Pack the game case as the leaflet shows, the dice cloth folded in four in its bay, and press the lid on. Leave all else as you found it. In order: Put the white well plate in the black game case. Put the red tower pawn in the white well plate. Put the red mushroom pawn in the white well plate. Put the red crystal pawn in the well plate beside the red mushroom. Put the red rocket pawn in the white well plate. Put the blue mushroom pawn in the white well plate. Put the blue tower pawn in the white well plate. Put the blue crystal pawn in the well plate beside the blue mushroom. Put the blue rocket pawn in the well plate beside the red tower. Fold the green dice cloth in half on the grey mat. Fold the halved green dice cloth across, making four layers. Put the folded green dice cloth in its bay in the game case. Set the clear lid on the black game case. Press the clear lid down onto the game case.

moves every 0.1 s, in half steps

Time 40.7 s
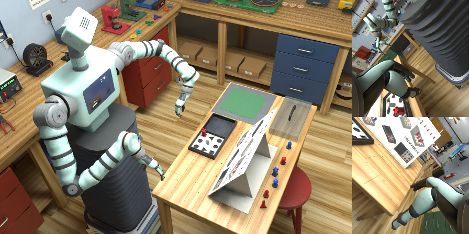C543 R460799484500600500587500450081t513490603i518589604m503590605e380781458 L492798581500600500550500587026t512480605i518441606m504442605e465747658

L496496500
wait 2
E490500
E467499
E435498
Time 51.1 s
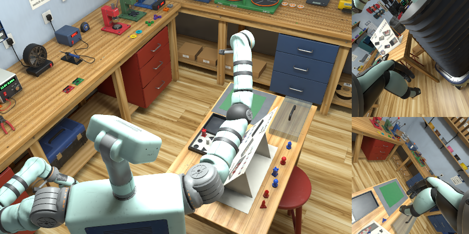C543 R558713559500600500523500597030t513518605i518561605m504560605e547708474 L373798463500600500400500493026t512480605i518441606m504442605e323747397

R604478435500508500500
R602474429499508498500
R598470424499508498500
R593464421500508500500
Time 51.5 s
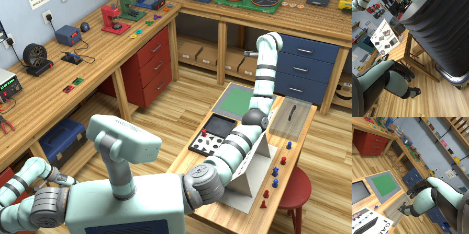C543 R584707542500600500529500596030t513518605i518561605m504560605e559708465 L373798463500600500400500493026t512480605i518441606m504442605e323747397

R588466417500506500500
R582488416500506500500
R578518417499508498500e555524437
R564558433497508500500e551548432
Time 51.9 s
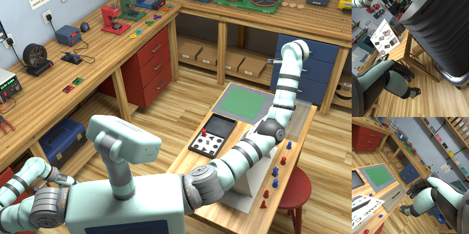C543 R602708525500600500534499594030t513518605i518561605m504560605e571710453 L373798463500600500400500493026t512480605i518441606m504442605e323747397

R549590449498508501500e542568437
R536606462500506500500e532580440
R525616470500506500500
R517618477498506501500
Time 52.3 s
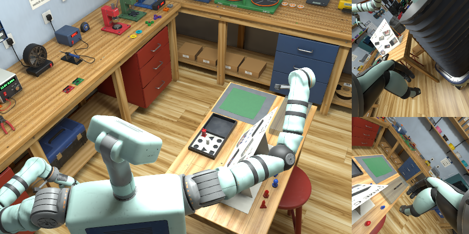C543 R610733517500600501539499592030t513518605i518561605m504560605e579727440 L373798463500600500400500493026t512480605i518441606m504442605e323747397

R514620482498506501500
R511620484500506500500
R507622487499506498500
R507622490500506500500
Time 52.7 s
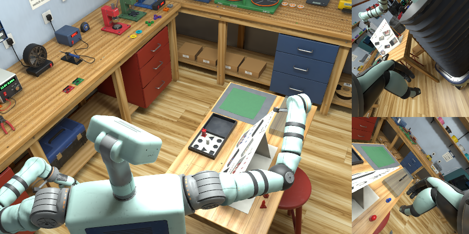C543 R613758515500600500543500590030t513518605i518561605m504560605e579743431 L373798463500600500400500493026t512480605i518441606m504442605e323747397

R505620494500506500500
R504620495500506500500
R502620493500504500500
R501616494500504500500
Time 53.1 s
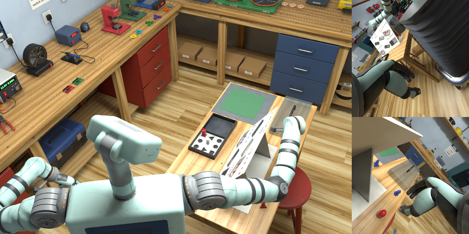C543 R614789513499600500547501588030t513518605i518561605m504560605e574755427 L373798463500600500400500493026t512480605i518441606m504442605e323747397

R500606497
R499588498502504499500
R498564497
R498532497
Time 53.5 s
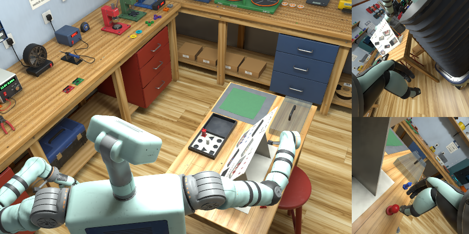C543 R614806513499600500549500587030t513518605i518561605m504560605e570761427 L373798463500600500400500493026t512480605i518441606m504442605e323747397

R499506498
hold
hold
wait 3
R497494500
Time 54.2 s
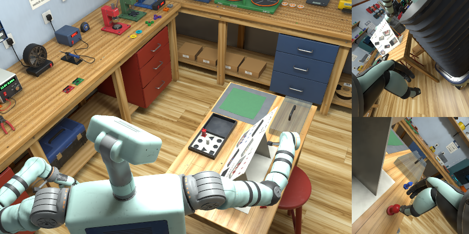C543 R614808513500600500549500587030t513518605i518561605m504560605e570762428 L373798463500600500400500493026t512480605i518441606m504442605e323747397

hold
hold
hold
R492514486500486500500
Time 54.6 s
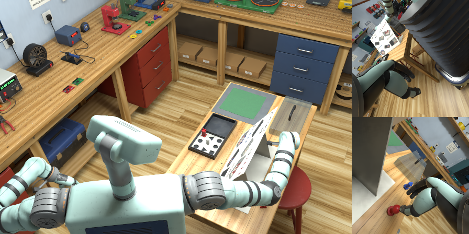C543 R613808513500600500547500588030t513518605i518561605m504560605e570762428 L373798463500600500400500493026t512480605i518441606m504442605e323747397

R486530475500474500500
R491536482500482500500
R497534492500494500500
R499520498
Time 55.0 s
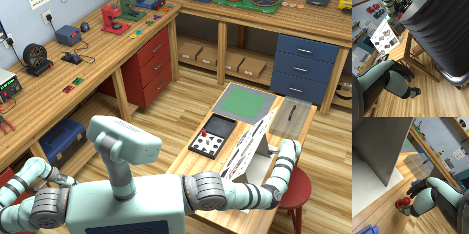C543 R612815510500600500537500593030t513518605i518561605m504560605e569764425 L373798463500600500400500493026t512480605i518441606m504442605e323747397

R499504498
hold
hold
Rt500503500i500497500m500497500
Rt500505500i500495500m500495500
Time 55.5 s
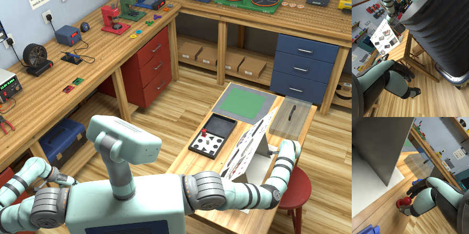C543 R612816510500600500537500593030t513518605i518561605m504560605e569764425 L373798463500600500400500493026t512480605i518441606m504442605e323747397

Rt500505500i500495500m500495500
Rt500505500i500495500m500495500
Rt500504500i500495500m500495500
Rt500504500i500494500m500495500
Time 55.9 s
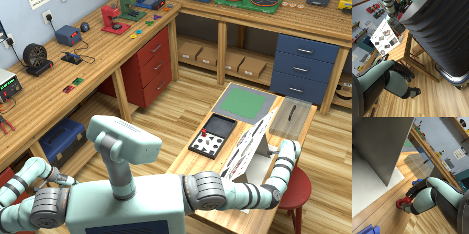C543 R612816510500600500537500593017t513524605i518554606m504554606e568764425 L373798463500600500400500493026t512480605i518441606m504442605e323747397

Rt499500500i500494500m500499500
Rt500502499i500499499m500499499
Rt500507498i500497499m500498499
Rt501510498m500497499
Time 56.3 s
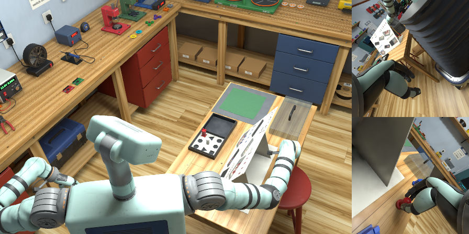C543 R612816510500600500537500593016t513524605i518552605m503553605e569764425 L373798463500600500400500493026t512480605i518441606m504442605e323747397

R500494497t501507498i500497499m500498499
R501476494m500497499
R500454487
R501442459e515498453
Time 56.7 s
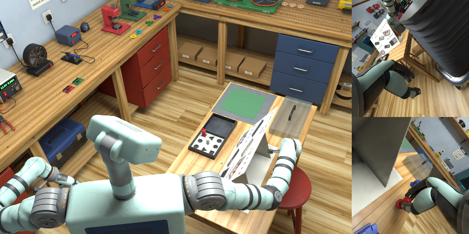C543 R612812509500600500537500593014t513525604i518552605m503553605e570763423 L373798463500600500400500493026t512480605i518441606m504442605e323747397

R502438430
R505440415t500507499i499496499
R506442412i499495499
R504448421t500508498
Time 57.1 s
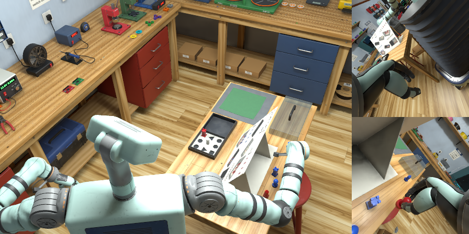C543 R613799492500600501538499593014t513525605i518552605m503552605e574761405 L373798463500600500400500493026t512480605i518441606m504442605e323747397

R501456433t500509498m500496499
R502466450i500494498
R502476466
R499486483t500507498i500495498
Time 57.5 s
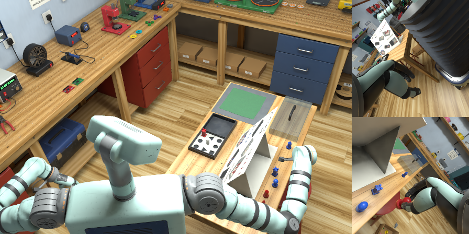C543 R614791481500600501537499593014t513525605i518551605m503552606e576758394 L373798463500600500400500493026t512480605i518441606m504442605e323747397

R500494493t500506498i500497499m501497499
hold
R500496500
B500501499
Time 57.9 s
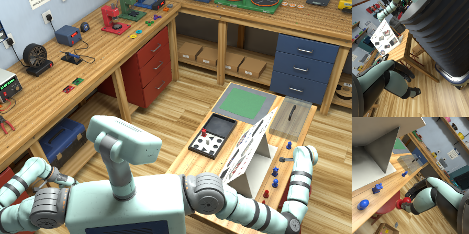C543 R614791480500600500537500593014t513525604i518551605m504552606e576758393 L373798463500600500400500493026t512480605i518441606m504442605e323747397

B504506490
B510516475
B516526459
B520533446
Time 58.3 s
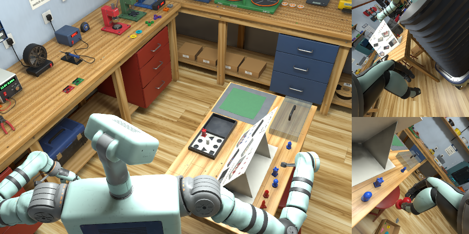C543 R615792471499600501544500590014t513525604i518551605m504552606e569758387 L373797471499600500400499500026t512480605i518441606m504442605e317747410

Rt500507499i500496499 B523537439
B524538439
Rt500508498 B522534445
B517527456
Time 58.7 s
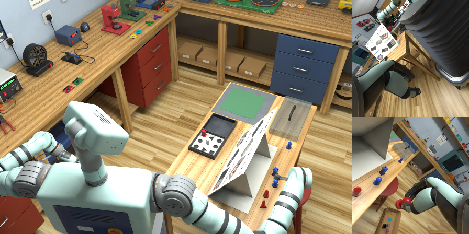C543 R607790451500600500560500580014t513525605i518551605m504552606e550758376 L369799495501600500402501518026t512480605i518441606m504442605e306747444

B511517471
Rm500496498 B505507488
hold
hold
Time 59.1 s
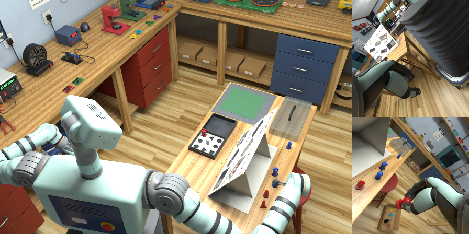C543 R607791446500600500564500577014t513525605i518551605m504552606e544758374 L372798502500600500403500524026t512480605i518441606m504442605e304747454

hold
hold
hold
hold
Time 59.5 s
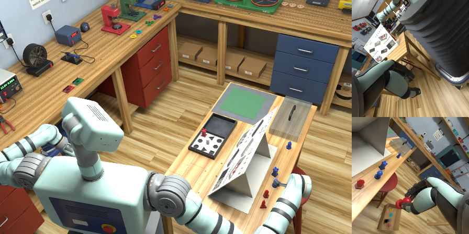C543 R607791445500600500564500577014t513525605i518551605m504552605e544758374 L371798502500600500403500523026t512480605i518441606m504442605e304747454

Rt501508498
Ri499495499
Rt501509498
R498490499
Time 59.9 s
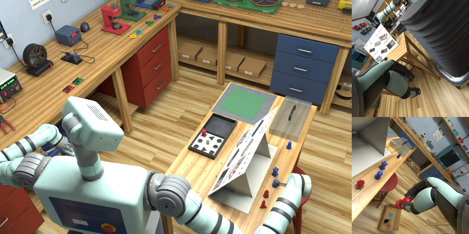C543 R607791445500600500564500577014t513525605i518551606m504552605e544758374 L371798502500600500403500523026t512480605i518441606m504442605e304747454

R497464501500498500500
R495434504500496500500t500507498i500496498m500497499
R489406509500494500500t500506498i500497498
R483388517500492500500
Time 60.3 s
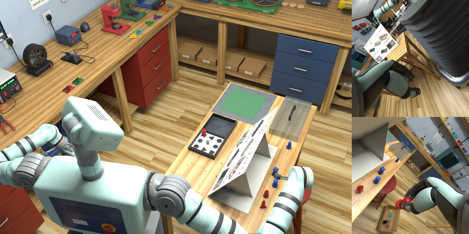C543 R606781446500600500562500578014t513525605i518551605m503552605e548751372 L371798502500600500403500523026t512480605i518441606m504442605e304747454

R472386529500490500500t500507498
R459392542500490500500t500508498i499496499
R446408557500490500500e528444522
R435426572499488502500t501509498i500495499e527448531
